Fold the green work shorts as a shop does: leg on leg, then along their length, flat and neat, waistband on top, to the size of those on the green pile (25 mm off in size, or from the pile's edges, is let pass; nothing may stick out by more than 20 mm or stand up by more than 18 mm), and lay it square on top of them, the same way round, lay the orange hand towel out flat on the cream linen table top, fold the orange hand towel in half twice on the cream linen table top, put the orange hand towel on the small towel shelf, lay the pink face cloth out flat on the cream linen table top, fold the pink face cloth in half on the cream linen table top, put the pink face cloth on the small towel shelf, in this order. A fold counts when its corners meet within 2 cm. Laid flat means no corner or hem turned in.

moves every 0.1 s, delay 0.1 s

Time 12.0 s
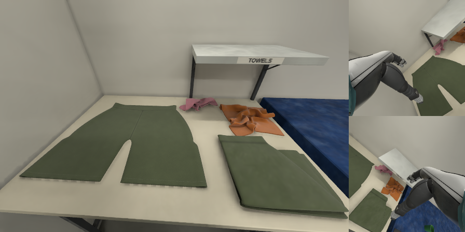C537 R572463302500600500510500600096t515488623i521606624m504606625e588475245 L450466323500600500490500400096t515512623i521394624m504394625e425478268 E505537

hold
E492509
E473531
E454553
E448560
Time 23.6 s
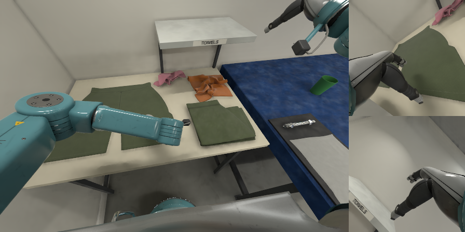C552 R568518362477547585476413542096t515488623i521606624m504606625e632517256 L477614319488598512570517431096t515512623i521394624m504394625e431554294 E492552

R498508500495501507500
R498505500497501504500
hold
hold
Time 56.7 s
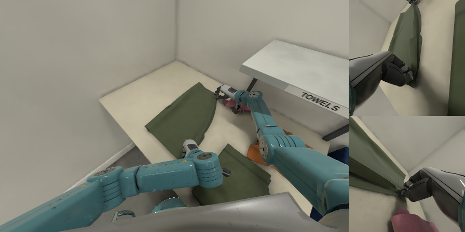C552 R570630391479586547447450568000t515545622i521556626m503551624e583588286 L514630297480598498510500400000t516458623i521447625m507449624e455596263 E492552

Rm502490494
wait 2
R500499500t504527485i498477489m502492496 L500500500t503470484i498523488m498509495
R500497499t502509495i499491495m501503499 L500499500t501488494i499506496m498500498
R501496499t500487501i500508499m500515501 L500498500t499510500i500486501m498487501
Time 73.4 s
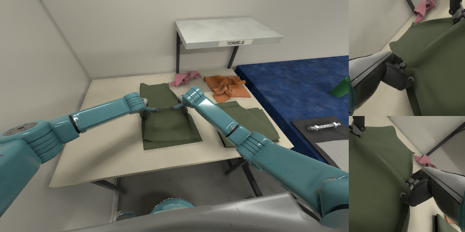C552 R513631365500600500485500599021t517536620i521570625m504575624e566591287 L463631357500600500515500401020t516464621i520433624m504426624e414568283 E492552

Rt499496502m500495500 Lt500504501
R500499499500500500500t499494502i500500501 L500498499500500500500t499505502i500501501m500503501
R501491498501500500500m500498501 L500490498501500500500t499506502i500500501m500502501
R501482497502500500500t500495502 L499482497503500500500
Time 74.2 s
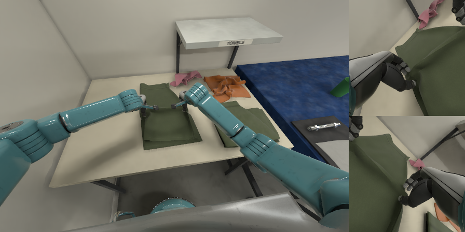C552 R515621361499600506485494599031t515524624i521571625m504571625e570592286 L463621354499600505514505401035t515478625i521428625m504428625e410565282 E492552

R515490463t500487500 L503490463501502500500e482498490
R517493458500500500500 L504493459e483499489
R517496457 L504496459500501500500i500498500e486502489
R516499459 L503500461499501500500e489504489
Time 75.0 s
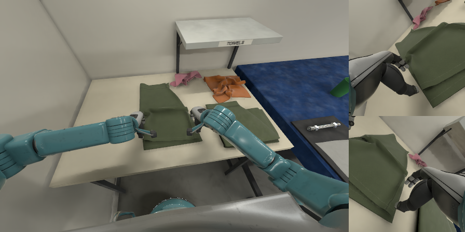C552 R527618329499600507485493599060t515509624i521585625m504585625e589598267 L465618323499600506512506401061t515492624i521415625m504415625e398568273 E492552

R508506479 L501505480
R505504487 L500504487
R502502493 L500503494499500500500
hold
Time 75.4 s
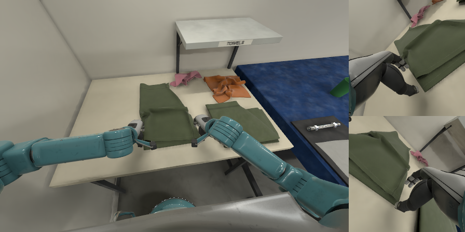C552 R530620321499600505485495599060t515509624i521585625m504585625e594598260 L465620315499600506512506401061t515492624i521415625m504415625e397570270 E492552

hold
hold
R496501500498500500500 L502500501499500500500
R493502499497500500500 L505502502497500500500
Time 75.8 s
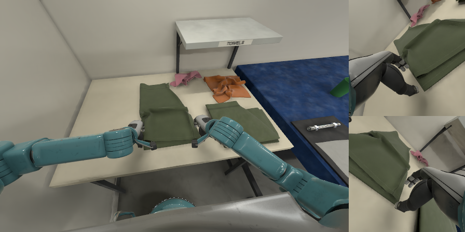C552 R530620321499600505485495599060t515509624i521585625m504585625e594598260 L465620315499600505512505401061t515492624i521415625m504415625e397570270 E492552

R490504498495500499500 L507504504494500499500
R488505498493500499500 L508505505493500499500
R487507498492500499500 L509507506492500499500e510498510
R486509498492500499500 L509509506492500499500
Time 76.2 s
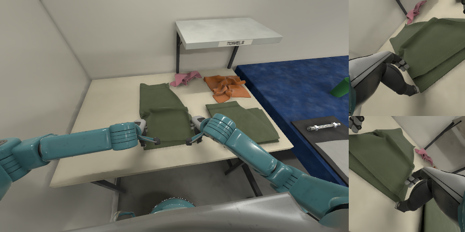C552 R525622320500600496485504599060t515509624i521585625m504585625e589600263 L469622316500600496512496401062t515492624i521415625m504415625e400571273 E492552

R487511498492500499500 L508510504493500499500
R489511499494500499500 L507511503494500499500
R491512499 L506512502
R493512499 L505512501
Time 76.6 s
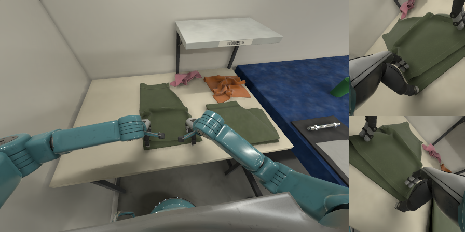C552 R520626319502599486485514598060t515509624i521585625m504585625e582601266 L472626317501599486512486402062t515492624i521415625m504415625e404571276 E492552

R495510499500500500500 L504510500
R497508499 L502507501
hold
R499502500 L500502500
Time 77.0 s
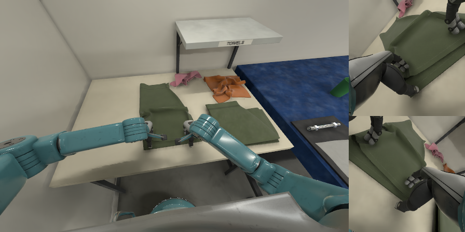C552 R519630319502599487485514598060t515509624i521584625m504584625e581602265 L473630318502599487511486402061t515492624i521415625m504415625e406573276 E492552

Lm500499500
hold
Ri501501500
Rm500501501 L499501498
R500502499 L500501496i501499500
R501501498m500502501 L500501495m500499501
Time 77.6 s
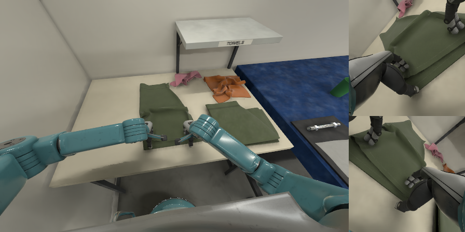C552 R518630319502599487485513598060t515509624i521584625m504584625e581602265 L473630317502599487511487402062t515492624i521414625m504415625e406573275 E492552

R501502497 L501501493
R501502496 L501501491i500501500
R502502496 L501502490
R502502495 L501502490i500502500m500501500
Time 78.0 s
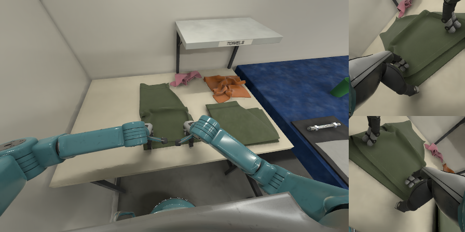C552 R519630318502599487485513598062t515509624i521586625m504587626e581602264 L474630315502599487512487402063t515492624i522414625m504413626e406574275 E492552

R502502495m501499500 L501502490
R502502496m501498500 L501502490i499502500m500502499
R502502497 L501501491m500503499e499499500
R502502497i500499501m500497500 L501501493
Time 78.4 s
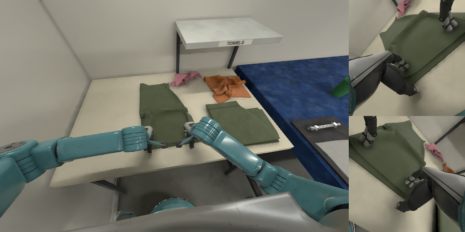C552 R519630316502599487485513598062t515509624i522586625m505587625e582602263 L474630311502599487512487401063t515492624i521415625m504413625e405575274 E492552

R502502497 L501501495m500503500
hold
Ri500498500m499497500
Ri499497500 L500501499
Ri499497499 Lm500500501
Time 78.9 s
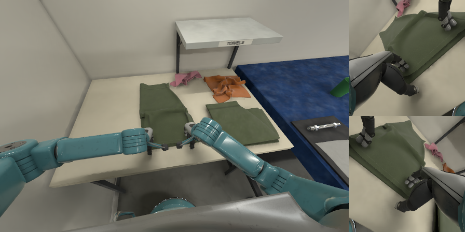C552 R520630316502599487485513598061t515509624i521586626m504584625e582602263 L475630309502599487512487402061t515492624i521414625m504416625e405575274 E492552

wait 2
Li501502500
hold
R501502498m501500500 L500501498m499500500
R502502496 L501501496i500501501
R502502494 L501502495
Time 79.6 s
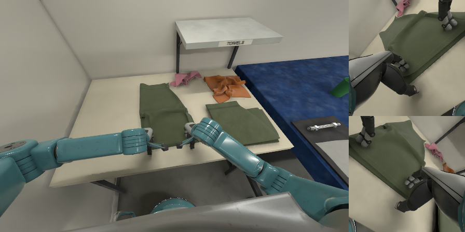C552 R520630315502599487485513598060t515509624i521584625m504584625e583602262 L475630309502599487512487402061t515492624i521415625m504415626e405575274 E492552

R502502494i501500500 L501502494
R502502493m499500500 L501502492m500501500
R502502493i501500501 L501502492
R502502493 L500502492m501501500
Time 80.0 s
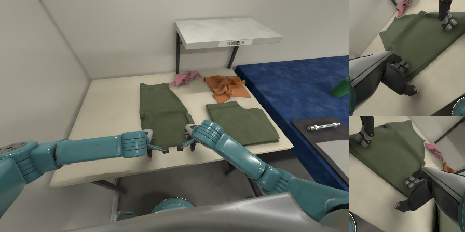C552 R520630313502599487485513598061t515509624i521585625m505585625e583603261 L475630307502599487512487402063t515492624i521414626m503414625e405575273 E492552

R502502494 L500502493i500503499
R502502495i499498500 L500502495
R501502496i499497500 L501502497
Rm500498500 L501502498
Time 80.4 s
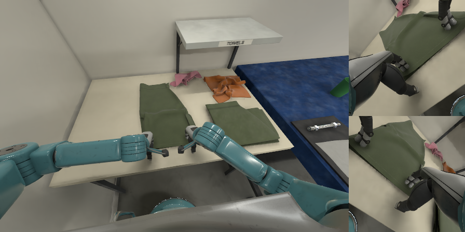C552 R521630311502599487485513598062t515509624i522587626m504586625e584603260 L475630304502599487512487402062t515492624i521415625m504414625e405576272 E492552

Ri500497500 Lm500502500
hold
hold
R501495500500498500500t500506500i500495500m500495500 L500494500500503500500t500495500i500505500m500505500
R501487501501495500500 L499487501501506500500
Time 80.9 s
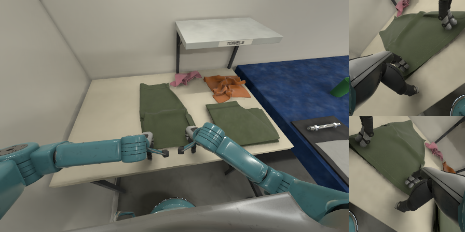C552 R521630311502599487485513598061t515509624i521585626m504585625e584603259 L475630304501599487511487401061t515491624i521416625m504414625e405576272 E492552

R500482503502492500500i500496500 L497482505502508500500m500505500
R499481506502489501500t500503500 L496481507503510500500t500497500i500502500m500501500
R498483509502487501500t500510499i500494499m500497499 L494483510503513499500t500489499i500507500m500504500e485482501
R498485511502485501500t500502500i500498500m500499500e510489516 L492485511502515499500t500499500i500501500m500501500e482480498
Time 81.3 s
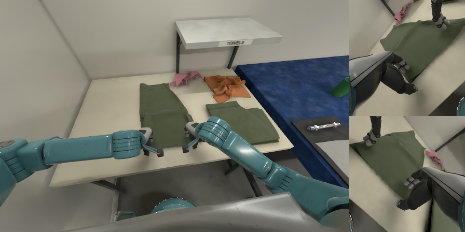C552 R521623313502600490472510595050t515515624i521580626m504580625e586601263 L474623306500600490498490400051t515486624i521421625m504419625e401572273 E492552

R497488512502485501500t500498500i500501500 L489488513502515499500i500498500m500501500e481481495
R496489513502485502500i500502500 L487489514502515499500
R496491514502485502500 L485491514502515499500
R496492515502485502500 L484492514502515499500
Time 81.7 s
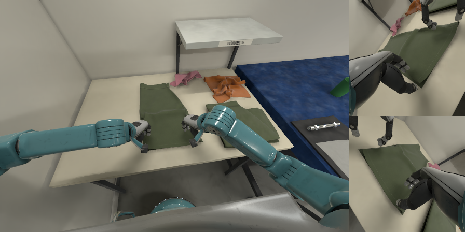C552 R519617318502600494451506587048t515515624i521579625m504579625e590597269 L469617312499600494475493403049t515485624i521421625m504421625e393564271 E492552

R495493515502484502500 L484493515502515499500
R495494516502484501500 L484494515502514499500
R495495516502485501500 L484495515502514499500
R495497515502485502500 L485497514502515499500
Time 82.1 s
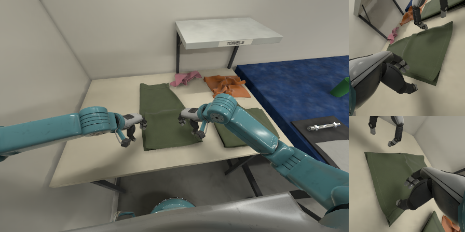C552 R517615325502600498432503573049t515515624i521579625m504579625e591593275 L462615318499600497455497411050t515485624i521421625m504421625e386558267 E492552

R495498514502485502500 L486498513502515499500
R495499513501485501500 L487499513502515500500
R494499512501485500500 L486499513502515500500
R500500496500505500500 L499501499500500500500
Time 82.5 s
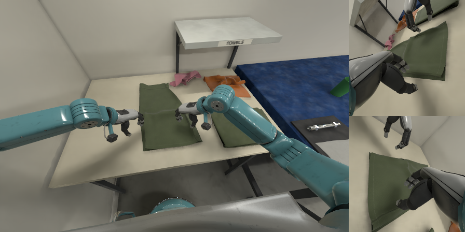C552 R515614331500600500417500556049t515515624i521579625m504579625e591589279 L458614322500600499442499419050t515485624i521421625m504421625e383554265 E492552

R502500490
hold
hold
hold
B502498500
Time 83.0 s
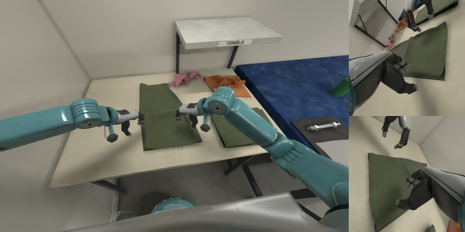C552 R515614329500600500422500562049t515515624i521579625m504579625e591590278 L458614322499600499442499419050t515485624i521421625m504421625e383554265 E492552

B508489500
B517476501
B525466501
B527463501
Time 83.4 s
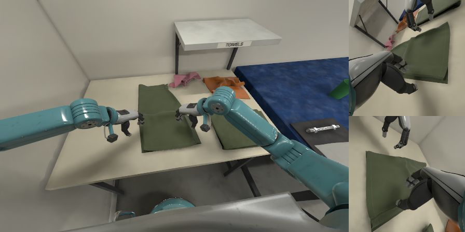C552 R516614330501600500422501562049t515515624i521579625m504579625e593590279 L459614323500600499442499419050t515485624i521421625m504421625e384554266 E492552

B524468501
B516479501
B506492501
hold
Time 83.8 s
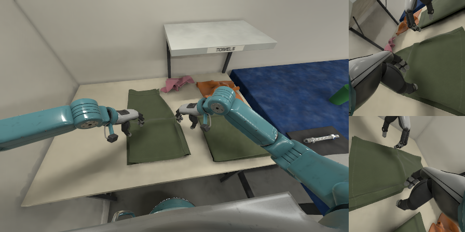C552 R515614329500600499421500562049t515515624i521579625m504579625e591589278 L458614322499600498442498419050t515485624i521421625m504421625e383554264 E492552

hold
hold
hold
hold
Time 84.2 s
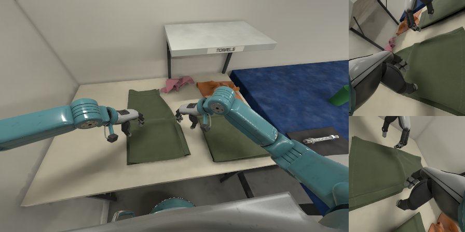C552 R515614329500600500422500562049t515515624i521579625m504579625e592590279 L458614322500600499442499419050t515485624i521421625m504421625e383554265 E492552

hold
hold
Le501512496
Le503524491
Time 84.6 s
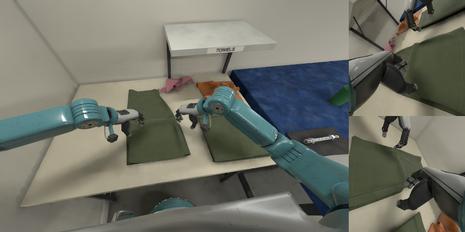C552 R515614329500600500422500562049t515515624i521579625m504579625e592590279 L458614322500600499442499419050t515485624i521421625m504421625e383554265 E492552

Le505528490
Le507528490
Le508528490
Le510528490
